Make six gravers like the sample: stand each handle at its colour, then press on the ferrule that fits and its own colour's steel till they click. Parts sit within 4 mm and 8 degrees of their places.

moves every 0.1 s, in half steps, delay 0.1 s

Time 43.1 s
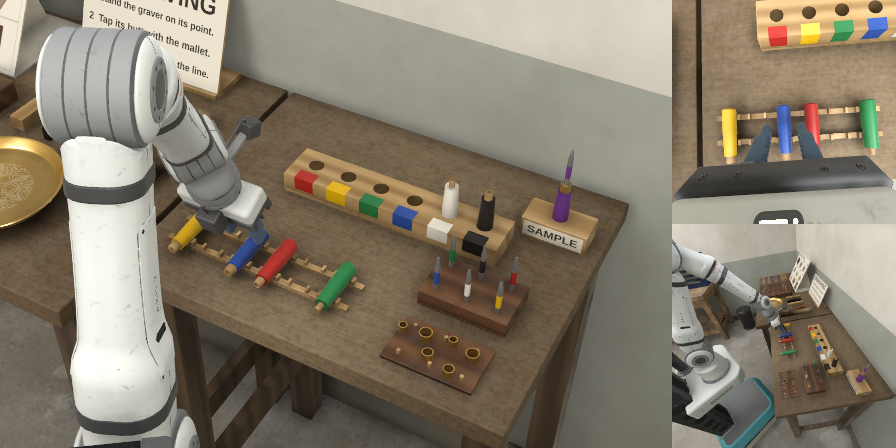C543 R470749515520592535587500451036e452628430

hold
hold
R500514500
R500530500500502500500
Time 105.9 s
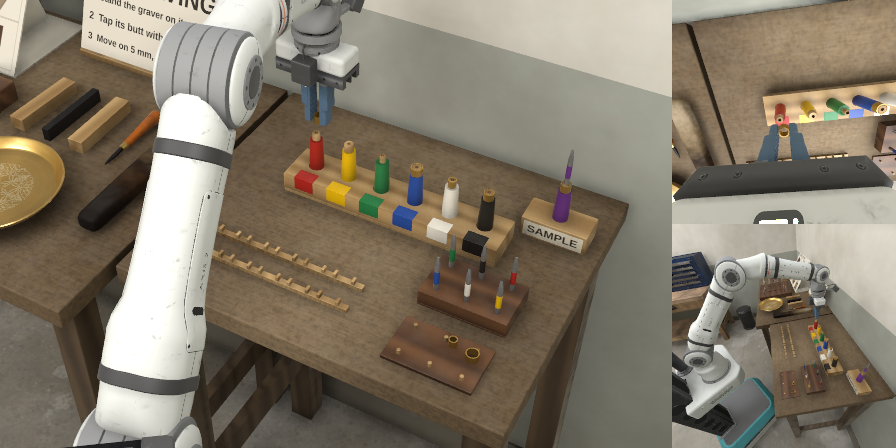C543 R494732556500600500586500449014e469652469

hold
hold
hold
hold
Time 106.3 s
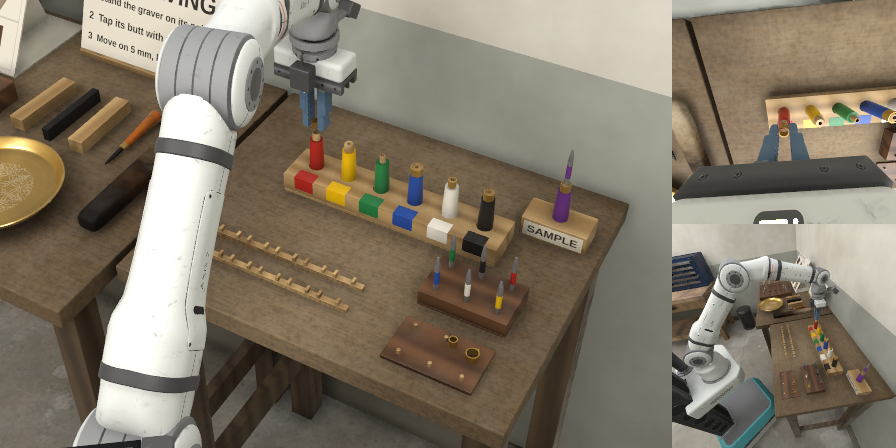C543 R494735557500600500587500450014e469653470

R500500500
R499502498501500502500
R499506498
R500510497
R500512497
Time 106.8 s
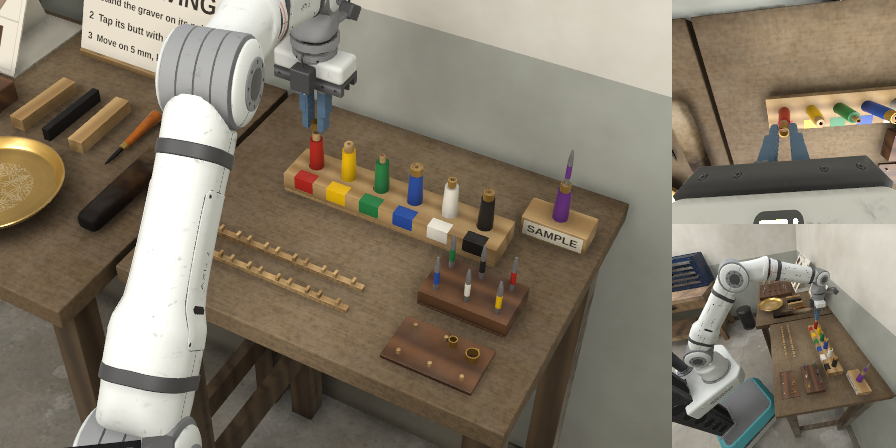C543 R494736557499600500586501450014e469653470

R500512500
R500510500
R500512500
R500512500
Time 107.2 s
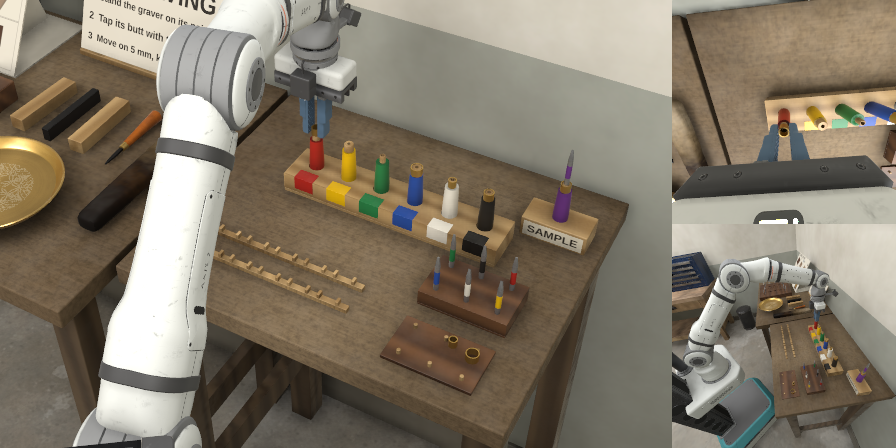C543 R494738557499600500586501450014e470654470

R500512500
R500512500
R499512498
hold
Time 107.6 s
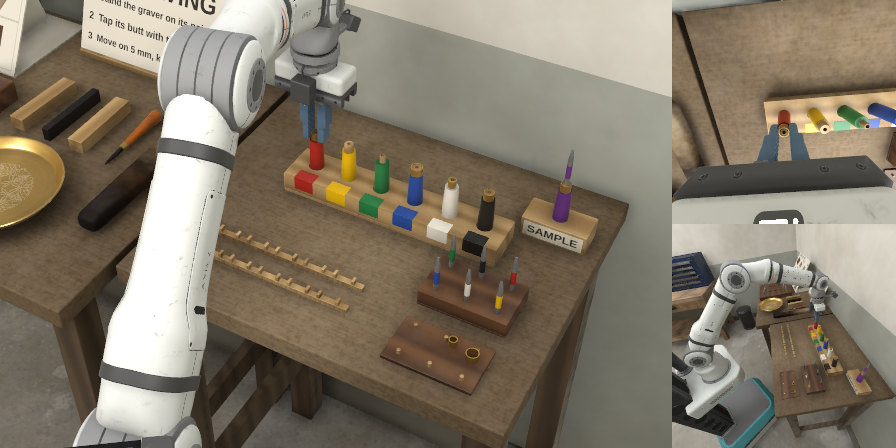C543 R494740557499600500586501450014e470654471

R500508500
R500506500
R500502500
R500500500
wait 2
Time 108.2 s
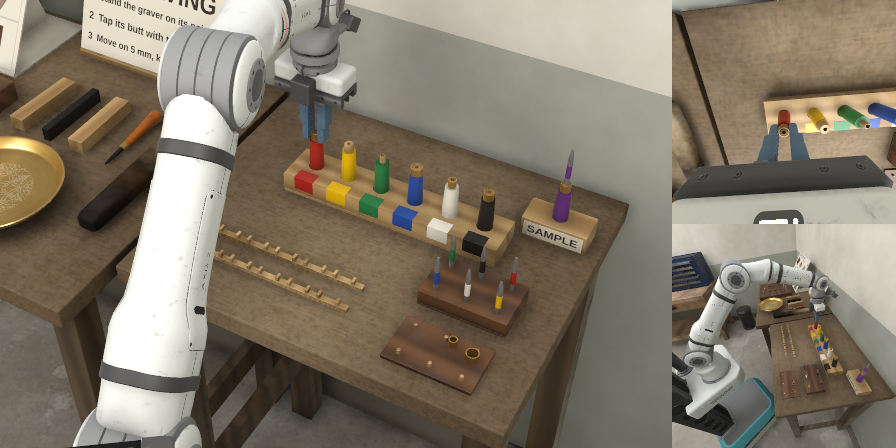C543 R494740557499600500586501450014e470654471

R500500500500500500514
R500500500500500500513
hold
hold
R500494497
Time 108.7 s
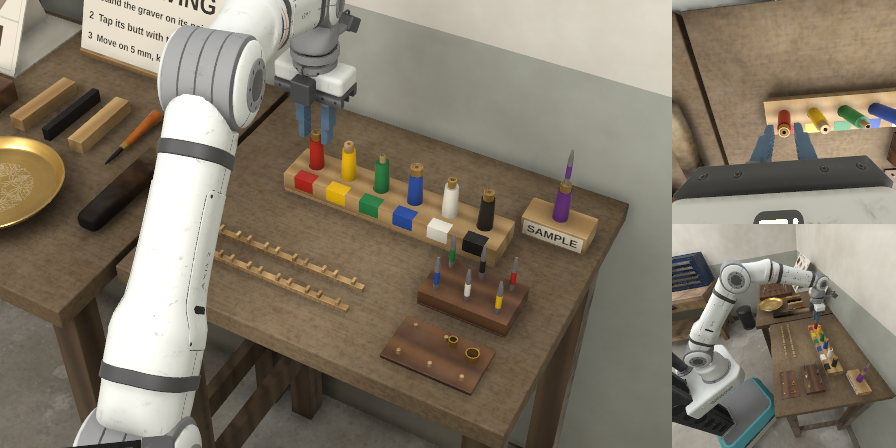C543 R494740557499600500587501450027e470654471

R497482490
R495466474
R499448450500502500500
R509446427500504500500
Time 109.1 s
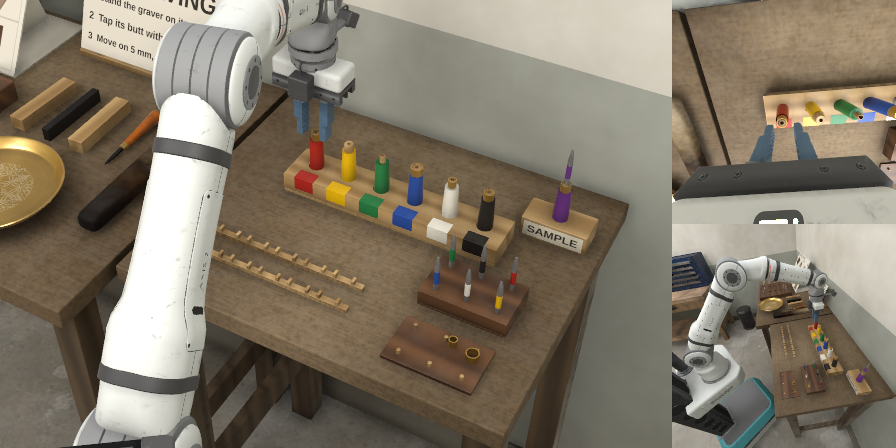C543 R493736554499600500586501450027e469652468

R531458410500506500500
R547480402498508501500
R559496400497508500500
R562504401499508498500
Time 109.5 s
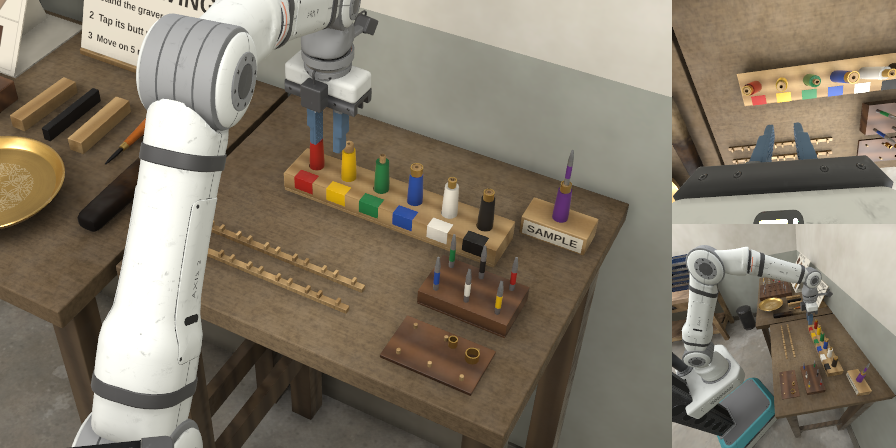C543 R502729533499600500584501445027e469639451

R564506401499508498500
R566506400500510500500
R564506401500510500500
R563504402500510500500
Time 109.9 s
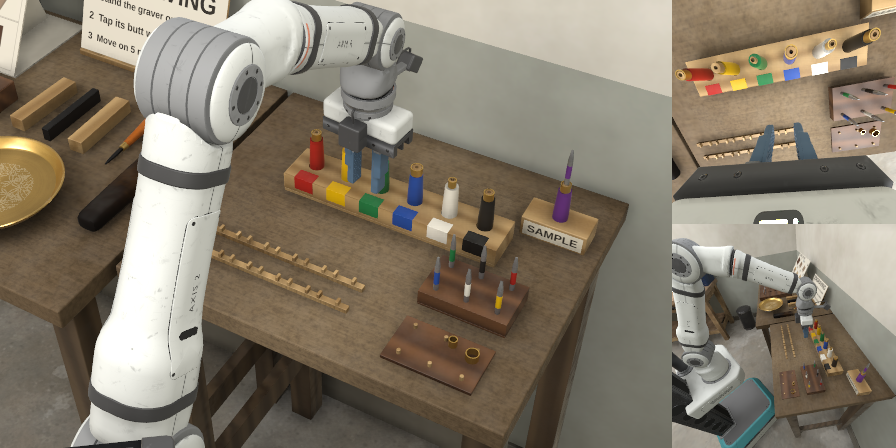C543 R513730515499600500581501441027e471635442

R564506401499508498500
R564506401499508498500
R564506401499508498500
R564506401499510498500
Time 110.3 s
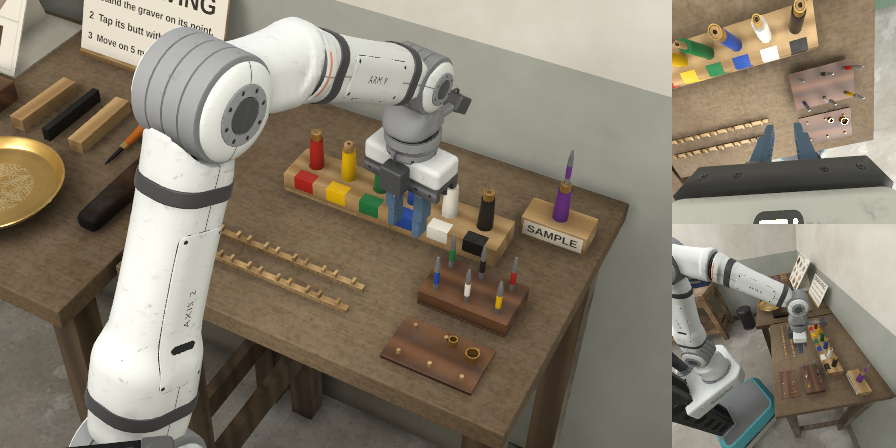C543 R528731493500600501576501435027e473631429

R564508401497510500500
R563514405500508500500
R559530413500508500500
R550554425499506498500
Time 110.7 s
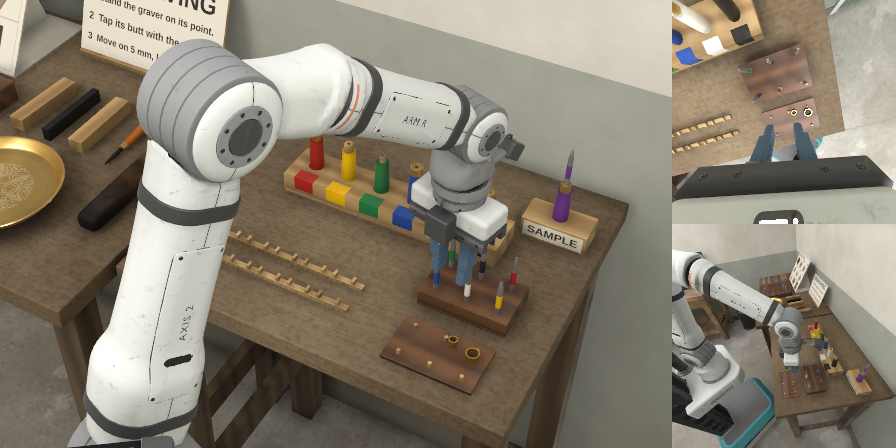C543 R539734475500600501573501431027e475630424

R534578450499504498500
R519586472499502498500
R507572489
R500548497
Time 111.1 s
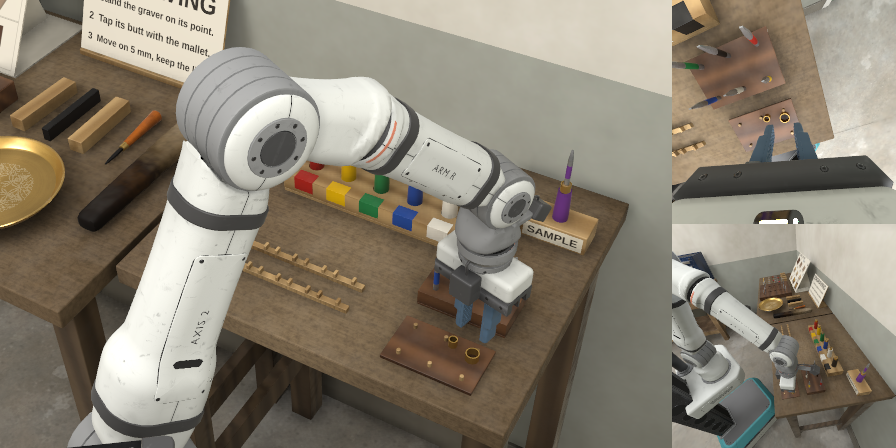C543 R545750466500600500571500429027e484633425

R498524501
hold
hold
R500498500
hold
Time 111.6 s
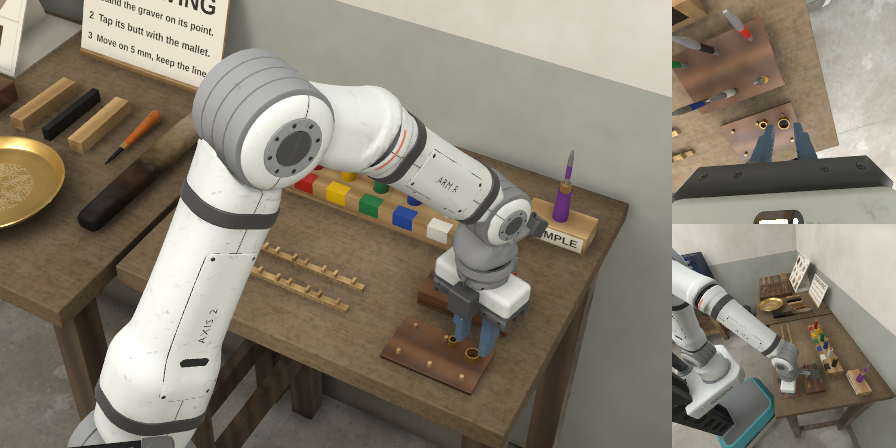C543 R545753466500600500571500429027e486634426

R500508500
R500518500
R501528502
R501530502
R500524500
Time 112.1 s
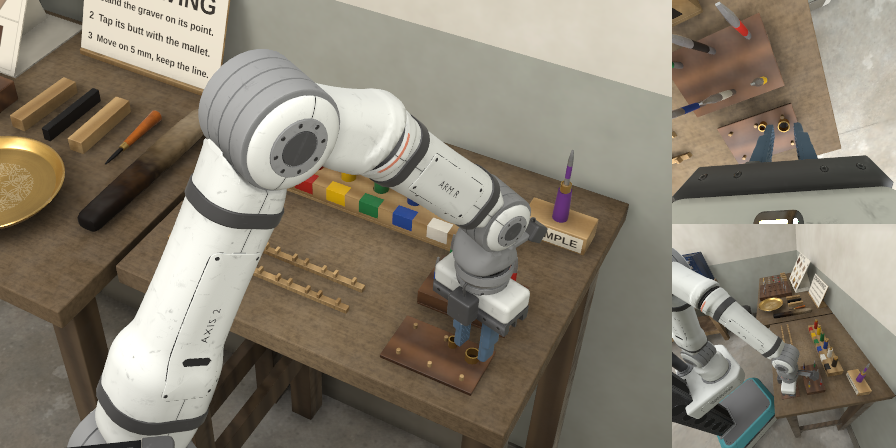C543 R545757466500600500571500429027e488636428

R499514498
R500506500
R500504500
hold
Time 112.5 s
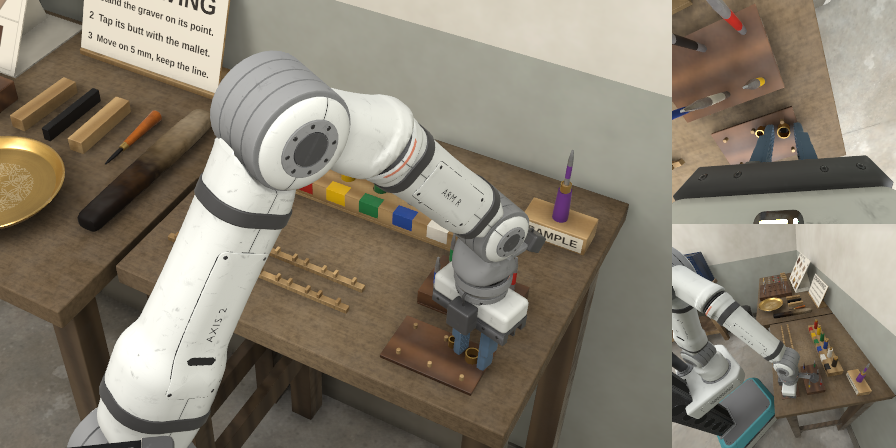C543 R545760466500600500571500429027e489636428

R500500500500500500481
R500498500
hold
hold
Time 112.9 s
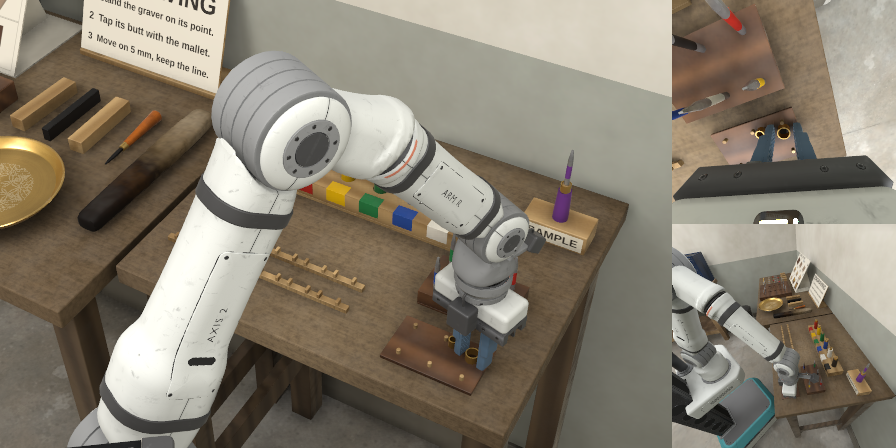C543 R545760466500600500571500429021e489636429

hold
R500488500
R500470500
R498442504
